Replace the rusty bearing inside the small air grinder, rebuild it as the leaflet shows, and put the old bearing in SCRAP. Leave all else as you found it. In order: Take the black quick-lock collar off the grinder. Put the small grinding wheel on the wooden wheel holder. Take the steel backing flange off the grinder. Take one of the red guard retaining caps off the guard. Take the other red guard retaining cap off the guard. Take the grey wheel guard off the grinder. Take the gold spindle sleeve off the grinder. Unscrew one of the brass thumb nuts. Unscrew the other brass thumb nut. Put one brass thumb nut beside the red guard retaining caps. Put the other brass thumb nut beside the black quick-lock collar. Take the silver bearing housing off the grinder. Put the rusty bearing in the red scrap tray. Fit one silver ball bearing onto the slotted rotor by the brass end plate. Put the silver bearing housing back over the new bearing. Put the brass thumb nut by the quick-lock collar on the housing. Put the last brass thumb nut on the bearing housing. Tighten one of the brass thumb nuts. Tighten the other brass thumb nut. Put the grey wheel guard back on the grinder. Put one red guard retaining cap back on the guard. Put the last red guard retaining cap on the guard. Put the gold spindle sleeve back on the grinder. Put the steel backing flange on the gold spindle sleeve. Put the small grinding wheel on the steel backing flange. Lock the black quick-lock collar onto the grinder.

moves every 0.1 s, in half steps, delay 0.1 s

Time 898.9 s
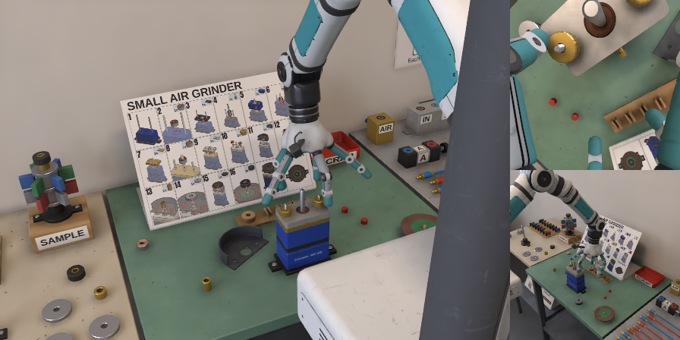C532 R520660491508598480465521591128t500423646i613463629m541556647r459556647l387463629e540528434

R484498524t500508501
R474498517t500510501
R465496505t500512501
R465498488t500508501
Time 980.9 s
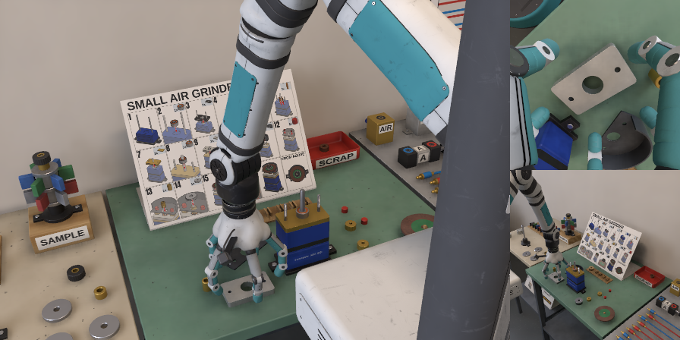C532 R485682450501600500464500593114t500434647i562480647m538552647r462553647l438480647e515528418

Rm500501500
hold
R504500499
R504512499
R504524499501500502500
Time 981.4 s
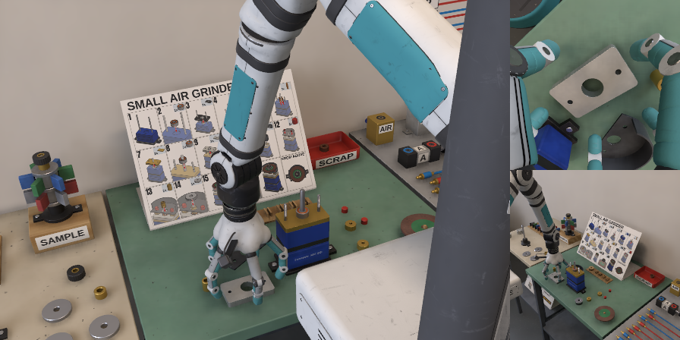C532 R484684450500600500464500593116t500434647i562480647m539553647r461553647l438480647e515529419

R502526499
R502520499
hold
R504502499
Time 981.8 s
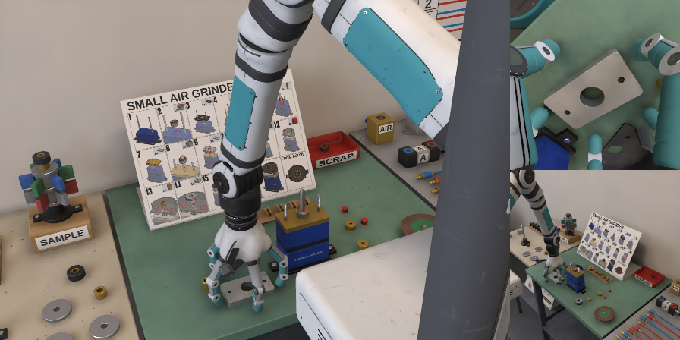C532 R484688450500600500464500593116t500434647i562480647m539553647r461553647l438480647e513532420

R502498499
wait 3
Rt500504500i497501500m498498500r502498500l502501500
Rt500507500i494502500m496495500r504495500l506502500
Rt500510500i491503500m494492500r506492500l509503500
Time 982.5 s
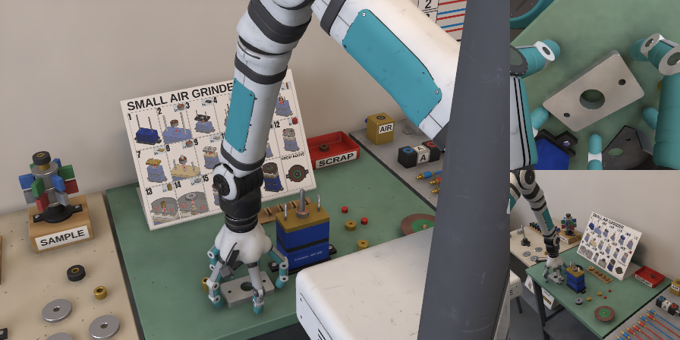C532 R484688450500600500464500593113t500436647i561480647m538552647r462553647l439480647e513532420

Rt500509500i489504500m493491500r507491500l511503500
Rt500507500i489504500m493490500r507491500l511504500
Rt500507500i498501500m493490500r507490500l499500500
Rt500508500i501499500m493490500r507490500
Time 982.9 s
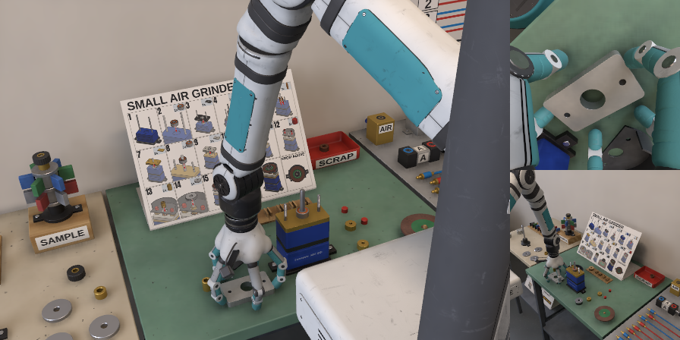C532 R484688450500600500464500593090t500446647i554483647m530542647r469543647l446483647e513532420

Rt500510500m493490500r507490500
Rt500511500m493490500r507490500
Rt500511500m493490500r507490500
Rt500511500m493491500r507490500
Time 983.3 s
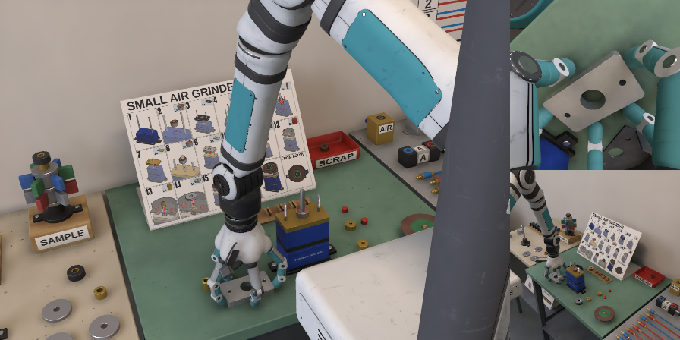C532 R484688450499600500464499593060t500460647i555482647m522530647r478530647l444482647e513532420

Rt500506500i499500500m499498500r501499500
Rt500512495i481506497m490485492r510485492l519506497
Rt500524489i464512490m481472481r519472481l537511490
Rt500533482i453515481m475463470r525463470l548515481
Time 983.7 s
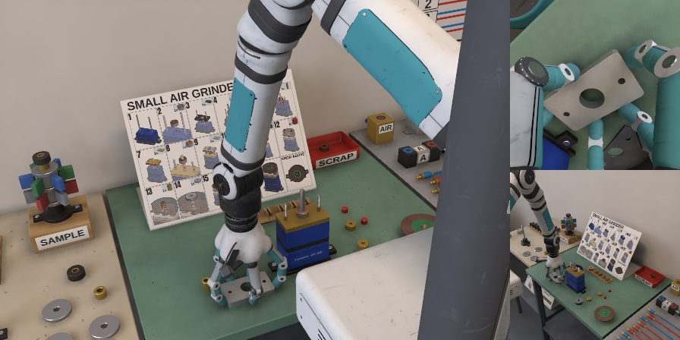C532 R484688450500600500464500593055t500462647i553483647m519528647r481528647l446483647e513532420

Rm479465473r521465474
Rt500533482m487466478r513467479
Rt500532483m494466481r506467482
R502488499m496465481r504466482
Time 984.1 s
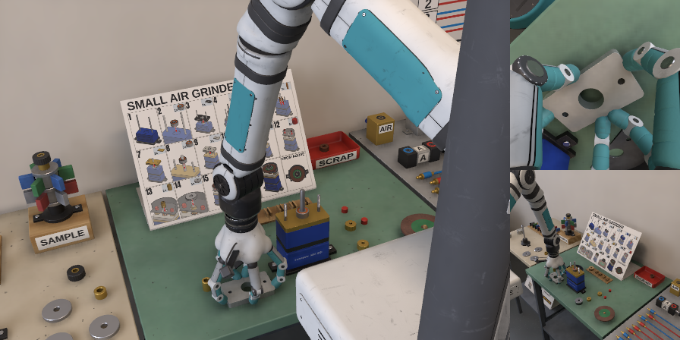C532 R484688450500600500464500593046t500462646i552484646m508526643r492527643l447483646e513532420

R504470499i454514481m497465482r503465482
R504444499m498464481r502465482
R506418500t500533483i454515481m499464482r501465483
R509400505m500464482r499464483l546516481
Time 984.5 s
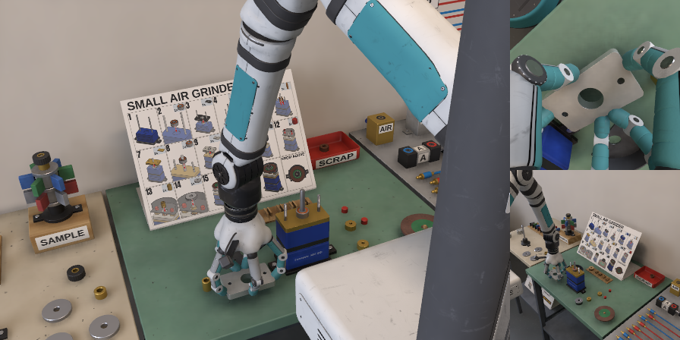C532 R485678450499600501464499593046t500461646i552483646m509526643r491526643l447483646e517524416

R517392510t500533482m501464482r498464483
R526390517i454516480m503463482r497464482l546517481
R533394523m504463482r496463482
R544402530
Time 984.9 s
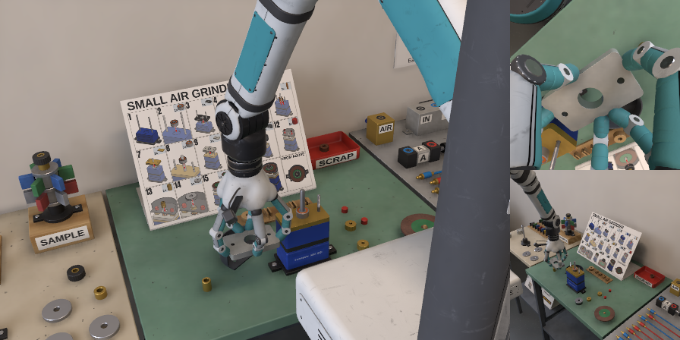C532 R489655454499600501464499593046t500461646i552483646m509526643r491526643l447483646e529510407

R555410540i454517480m506462482r494463483l547517480
R567422549
R576440556
R576464556
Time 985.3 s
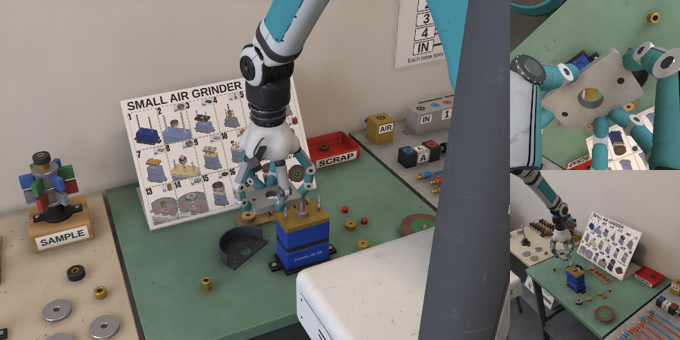C532 R503639464499600500464499593046t500461646i552483646m509526643r491526643l447483646e541503403

R568492552
R552520537
R529544519
R510550504t500534482m507462483r493463483
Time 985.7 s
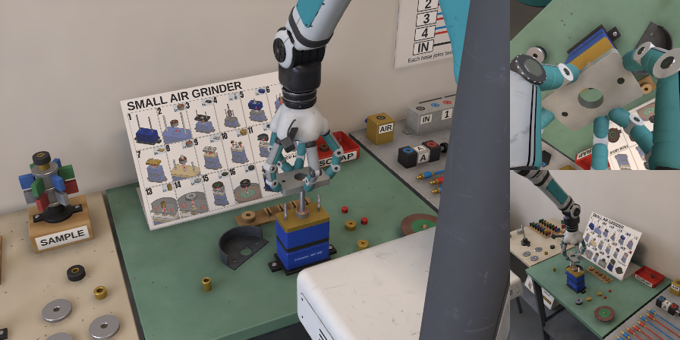C532 R513642472499600500464500593046t500461646i552484646m509526643r490526643l447483646e544505409

R502542499
R501526497
hold
hold
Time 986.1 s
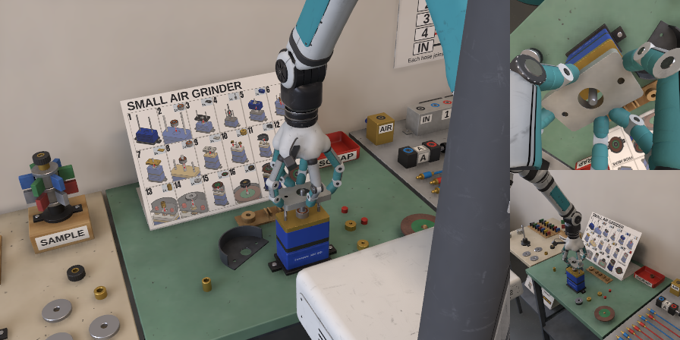C532 R513649472500600500464500593047t500461646i552484646m509526643r490526643l447484646e542508413

Ri453515479m507463483r493463484l547515480
R502498499
R503498501498502501500
R501498504496502501500
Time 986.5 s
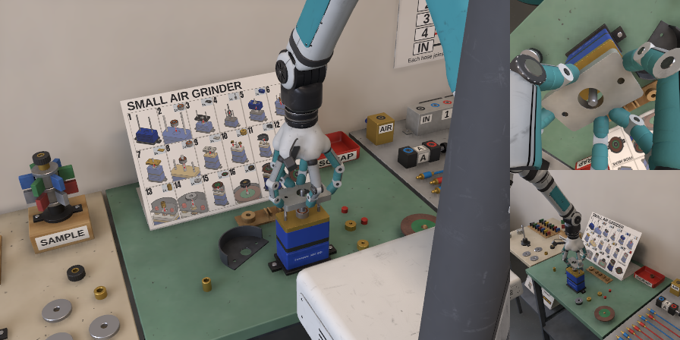C532 R513649472499600500465500594047t500461646i552484646m509526643r490526644l447484646e542508413

R500500504496500500500
R501506502
R502508499
R502508499
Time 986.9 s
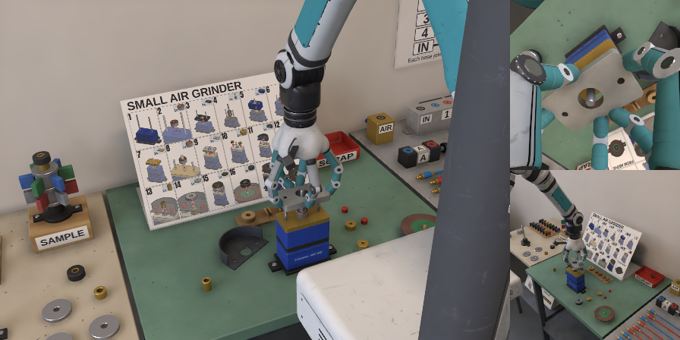C532 R513650473500600498465502594047t500461646i552484646m509526643r490526644l447484646e541510415

R504506499
hold
Ri453514479m507464484r493464484l548515479
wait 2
R502510499
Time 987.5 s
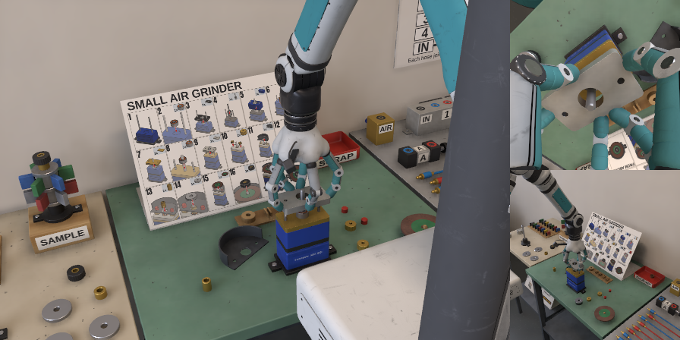C532 R513652473500600498465502594047t500461646i552484646m509526643r490526644l447484646e541510415

R502524499
R502530499
R502528499i452514479m507464485r492465485l548514480
R504522499
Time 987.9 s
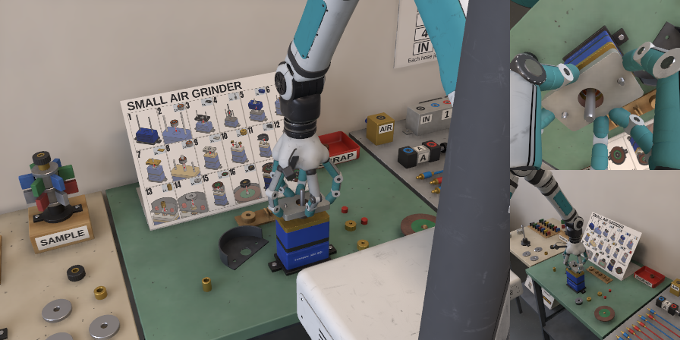C532 R513657473500600498465502594047t500461646i552483646m510526643r490526644l447484646e539514419

R504514499
R504506499
R502502499
hold
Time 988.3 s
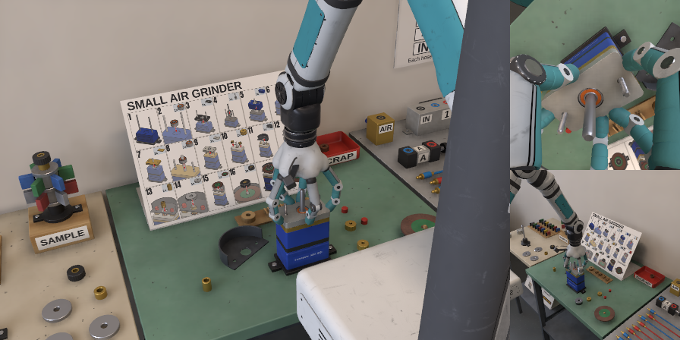C532 R513660473500600498465502594047t500461646i552483646m510526644r490526644l447483646e539515420

hold
R502500499498500501500t500519493i473507494m504481495r496481495l527508494
Rt500501500i500500501m500499500r500499500l500500501
Rt500499500m500501500r500501500
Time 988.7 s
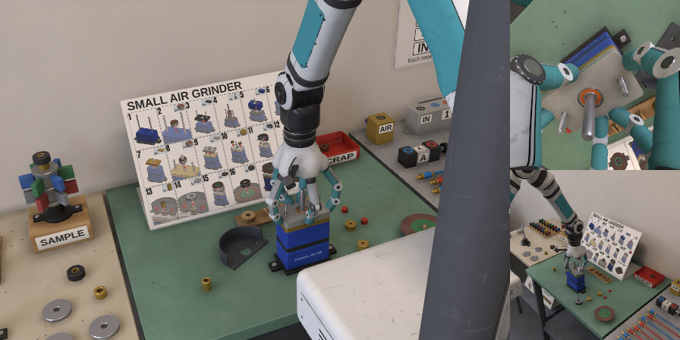C532 R513660473500600498465502594048t500460646i553483647m509526644r490526644l446483646e539515420

Ri500501500m501501500r499501500l500501500
Rt500500499i500501499l500500499
Ri500500499m502500500r498500500
Rt500496499i504498499m505503500r495504500l497498499
Rt500490500i508497500m513511502r487511502l493497500
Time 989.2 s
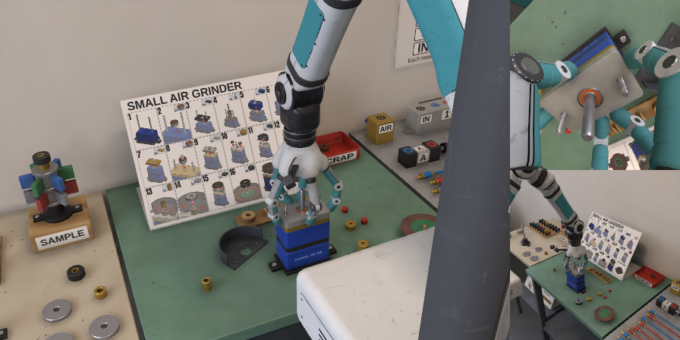C532 R513660473500600497465502594052t500457646i555483646m510528644r489528644l444483646e539515420

Rt500486500i511496500m520517502r480516502l489496500
R504498499t500487501i511496501m520518502r481517502l489496501
Rt500489500i510497500m515515501r485514501l490496500
Rt500490500i510497500m511512500r490512500l490497500
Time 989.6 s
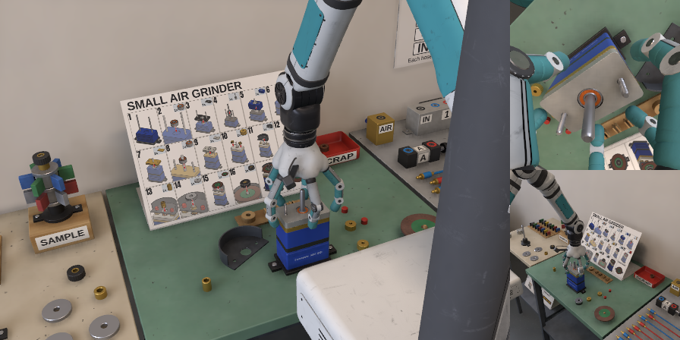C532 R513660473500600497465502594093t500443646i566479647m530544646r470544646l433478647e539515420

Ri506498500r493508500l494498500
Rt500495500i503499500m504504500l497499500
R502490499i499500500l501500500
R502474499
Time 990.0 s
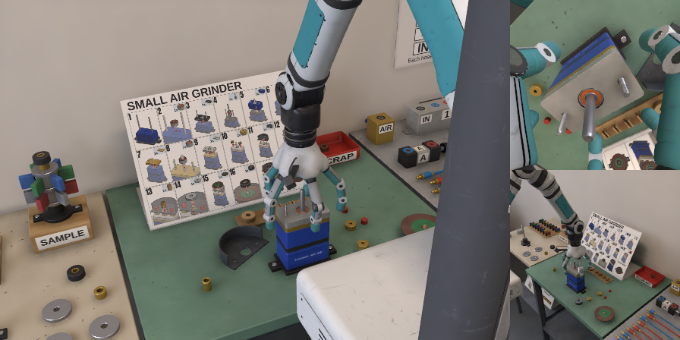C532 R513660473500600497465502594115t500435646i573476647m538553647r462553646l426476647e539515420

R504456499i497501500l502501500
R503440497i497501500l503501500
R504438499i497501500l503501500
R502450499i497501500l503501500
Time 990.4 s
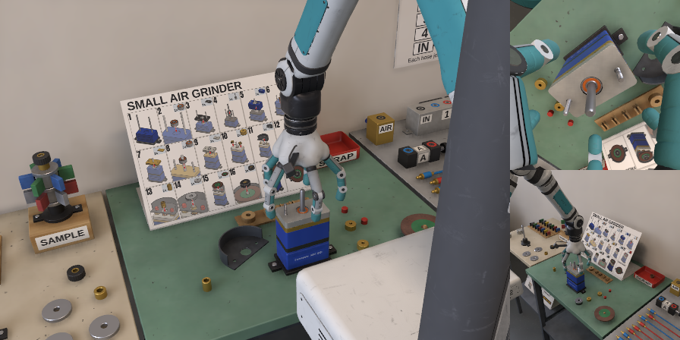C532 R513650473499600498465502594116t500434646i570477647m538553647r461553646l428477647e542509414

R502468499i497501500l503501500
Ri497501500l503501500
Ri497501500l503501500
Ri497501500l503501500
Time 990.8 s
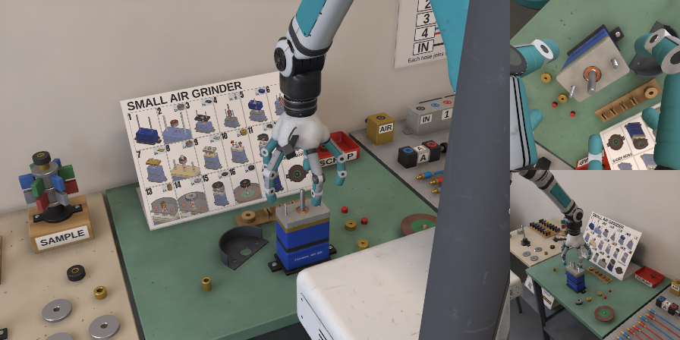C532 R513645473500600497465502594116t500434646i567478647m538553647r461553646l432478646e543507412

Ri497501500l503501500
Rt500499500i501500500m501501500r499501500l499500500
Rt500493502i514495499m505506501r496506501l486496499
Rt500485502i529490495m509513501r491513501l471491495
Rt500480501i540487487m510514501r488516501l461487487
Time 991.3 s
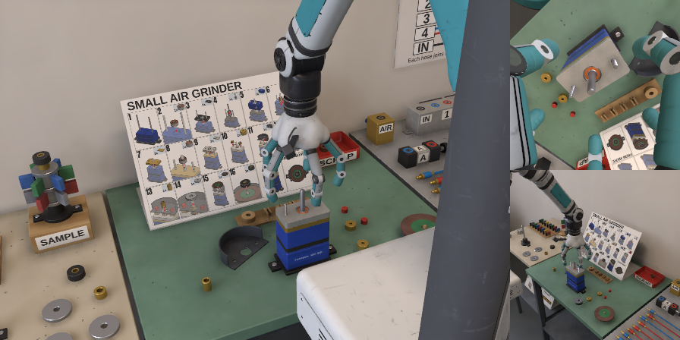C532 R513645473500600497465502594124t500430647i572477647m541557647r459557647l427476646e543507412

Rt500486499i533489485m510514499r490513499l468489485
Rt500491498i522493486r494508499l480493487
Rl491497492
hold
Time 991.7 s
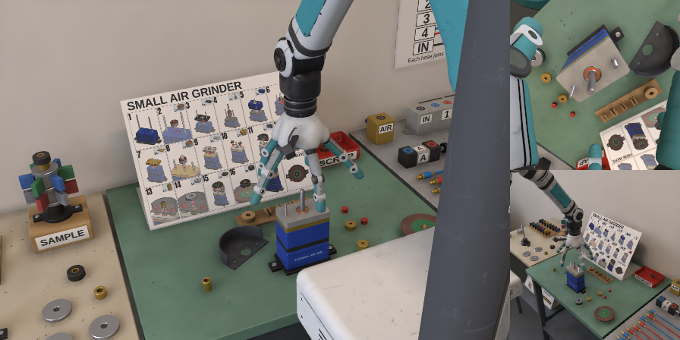C532 R513645473500600497465502594158t500412647i610464632m552573647r448572647l390464632e543507412

hold
R520488511t500506500m498497500r502497500
R542480524t500510500m496494500r504494500
R568482531t500512500m494492500r506492500
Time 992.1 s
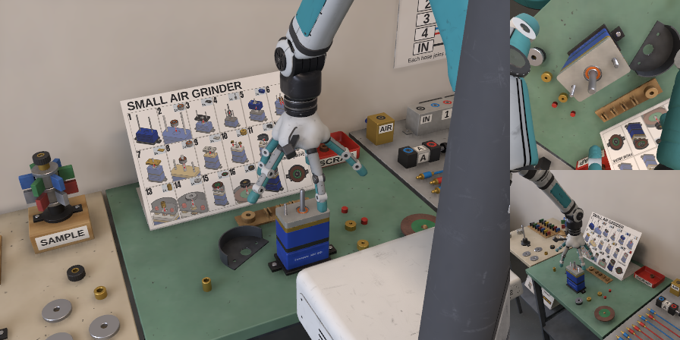C532 R515643475500600497465502594158t500414647i613463629m552571647r448571647l388463629e545507412

R590492531t500510500m494491500r506492500
R600512523t500507500m494491500r506491500
R597536511500496500500t500505500m494491500r506491500
R579564498502478499500t500504500m494491500r506491500
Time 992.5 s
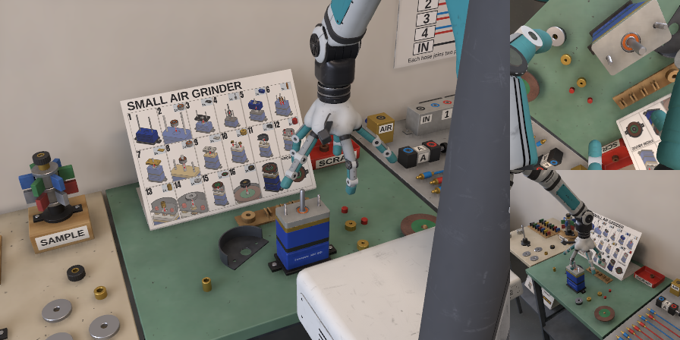C532 R534644480499600497465502593133t500426647i613463629m544561647r456561647l388463629e553508415

R558586494504456500500t500505500m494491500r506492500
R537600491504440500500t500506500m493491500r507491500
R524602490504434499500t500507500m493491500r507491500
R514598492504438499500t500508500m493491500r507491500
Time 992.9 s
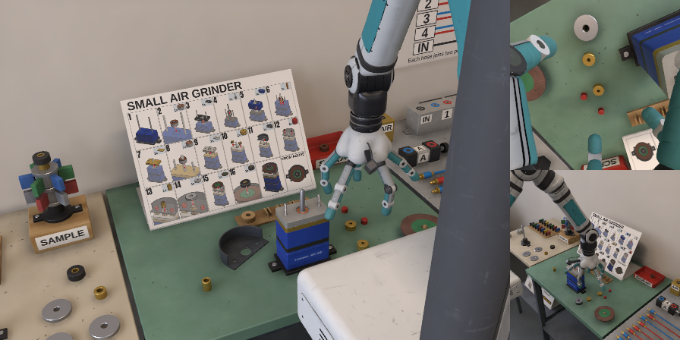C532 R545663480499600498435501576112t500432647i613463629m537550647r463551647l388463629e554517427

R509590494503448501500t500508500m493491500r506491500
R505570496503464501500t500508500m493491500r507491500
R503546497502480499500t500508500m493490500r507491500
R502522499t500508500m493490500r507490500
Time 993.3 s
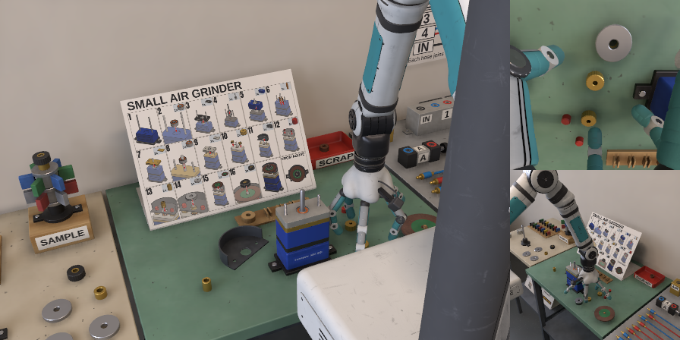C532 R546681479499600500414500550088t500442647i613463629m529540647r471540647l388463629e553527436

Rt500509500m493490500r507490500
Rt500510500m493490500r507490500
Rt500511500m493490500r507490500
Rt500512500m496495500r504495500
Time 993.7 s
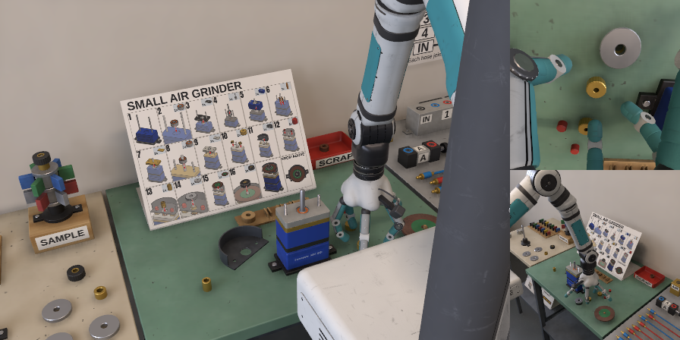C532 R546683479500600500413500549062t500453647i613463629m521528647r479529647l388463629e553527436

Rt500512500m496495499r504495499
R499498498t500511500r503496499
Rt500508500m499499500r501499500
Rt500507497i498501501m495493497r505492497l501501502
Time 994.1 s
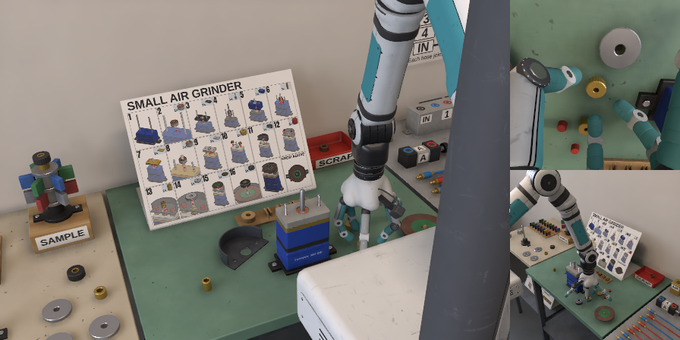C532 R546683479500600500413500549043t500468647i613463629m516523647r483523647l388463629e553527436

Rt500501500i500500499m500499500r501499500l499500500
Rt500503500i501500499
Rt500508498i499500501m497495498r503496498l502500502
R501506497t500501501i501500500m501501501r499501501l501500500
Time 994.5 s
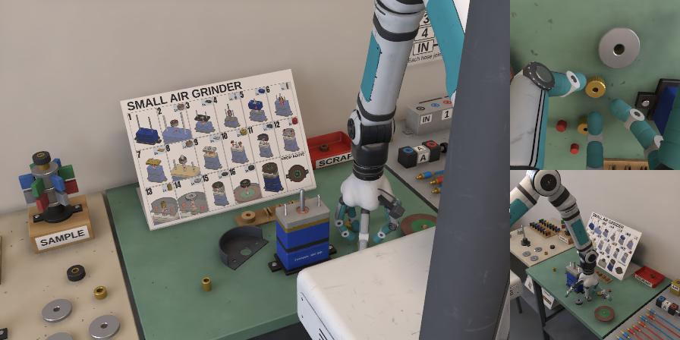C532 R546683479500600500413500549037t500472646i613463629m515521646r485521646l387464629e553527436

R499518498500498500500t500499501m501502501
R499526498l498500498
R501524497l496499496
R501514497l496499496
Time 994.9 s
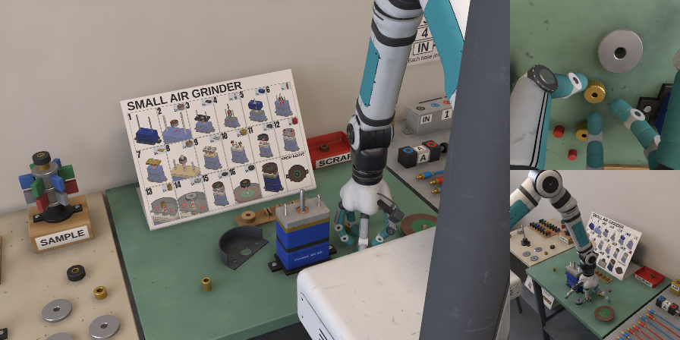C532 R546687479500600500412500548037t500473647i613463629m516521647r485521647l390465632e553531439

R501506497
Rl496499496
hold
Rl496499496
Rt500504500m498497500r502497500l498499498
Rt500507500m496494500r505494500l498499498
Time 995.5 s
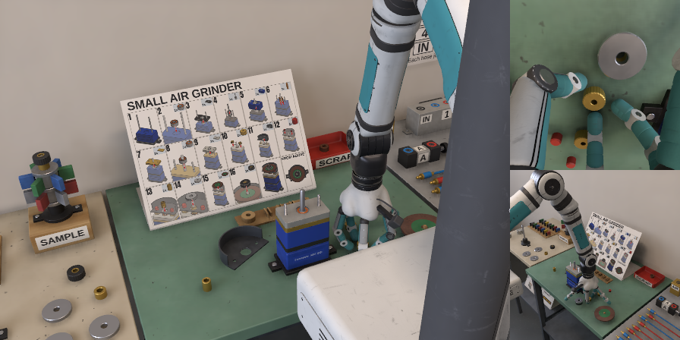C532 R546688479500600500412500548035t500474647i613464629m515521647r485520647l389464631e552532439

Rt500510500m494491500r503495500
Rt500506500m496495500r504495500
Rt500506500m496495500r503495500
Rt500503498m498497498r503496498
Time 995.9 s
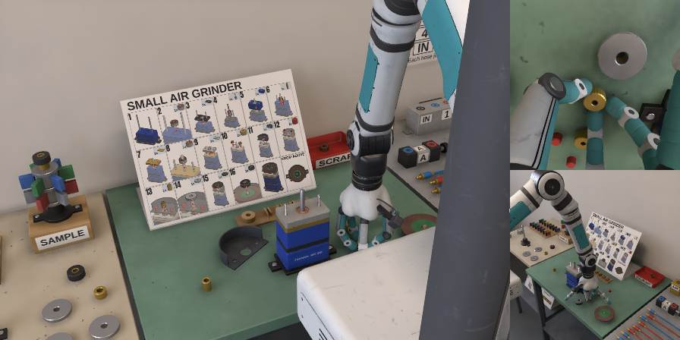C532 R546688479500600500412500548022t500481647i613464629m511515648r488516648l389464631e552532439

Rt500508495i497501503m495494495r505493495l501500501
Rt500512492i494502506m493491493r507491493l505501504
Rt500510494i493502506m495493495r505493495l507502506
Rt500510495i493502506l507502506
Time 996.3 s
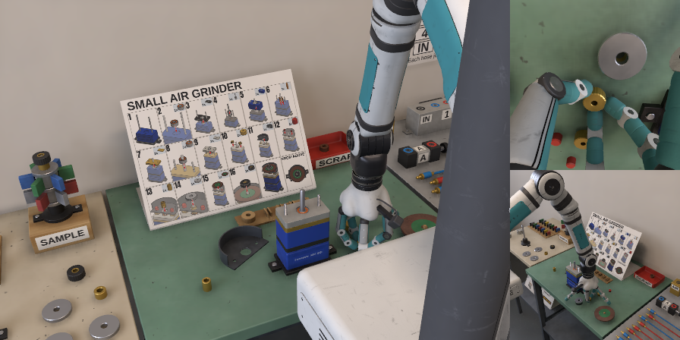C532 R546688479500600500412500548020t500482646i608465634m511514646r489515646l393465634e552532439

R502488499t500510495i494502505m495493496r505492495l506502505
R502474499i494502505r506492495l505502504
R501452497500506500500t500511494m494493495
R499430496500514500500r506491495
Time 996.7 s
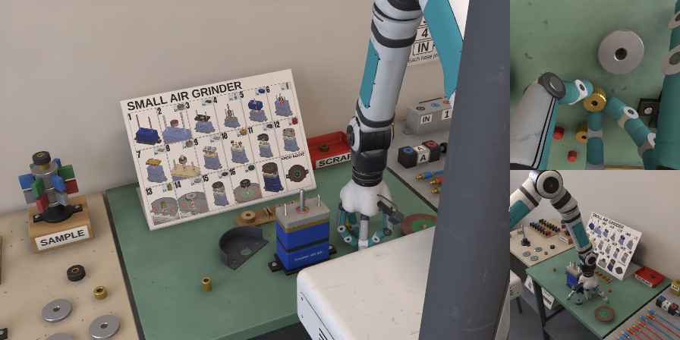C532 R546681479500600500414500551020t500482646i601467639m511514646r489515646l399467639e553528437

R490414497500526500500m494492495
R481406495500536500500t500512493
R469404493500542500500l501500500
R460406492500544500500
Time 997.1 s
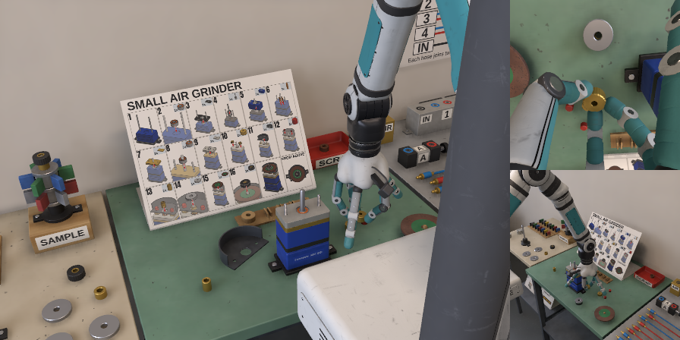C532 R542664478500600500428500569020t500483646i600467640m511514646r489515646l400468640e552515424

R449412490498544501500t500511494r506490494
R439418488499544503500l504501502
R436428487499540503500l506502503
R441442487498534501500
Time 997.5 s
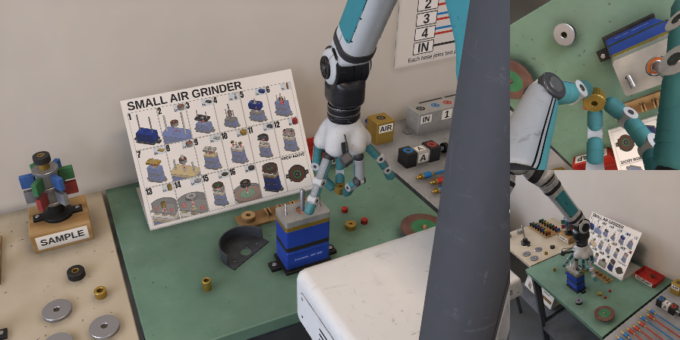C532 R529647476499600500453499588020t500483646i600467640m511514646r489515646l404469642e550506412

R453468491500524500500l505502503
R472504494500512500500l505502503
R488528498
R500532500499502503500
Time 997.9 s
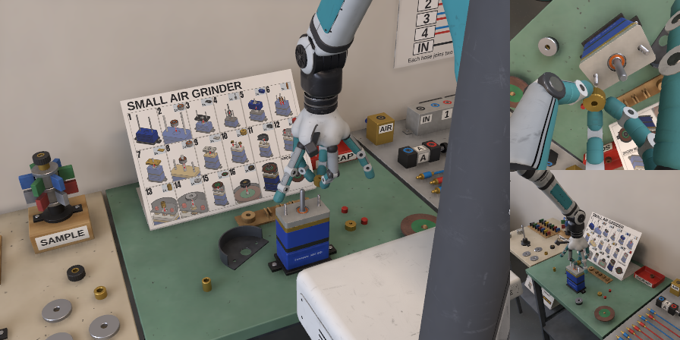C532 R522646474500600500464500593020t500483646i600467640m511514646r489515646l410471645e546506412

R504522499
R503508497
hold
hold
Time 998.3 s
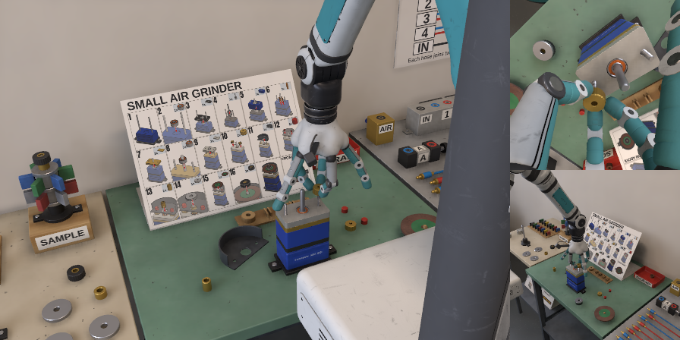C532 R522649474499600500464500593020t500483646i600467640m511514646r489515646l411471645e546508413

hold
R502504499
R502508499501500497500
R502508499
R501506497500500500500
